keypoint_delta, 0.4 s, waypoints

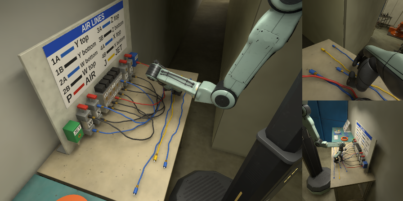R 130 713 914, -4 90 43, 100 4 0, 10, tips 22 36 128, 24 77 131, 8 53 89, -13 48 79. Base. Camera 762, 0 66 76, 100 0 0

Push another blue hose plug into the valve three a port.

R503501505511501503502500501t500500500i501499500m500500500r500500500 B500500500
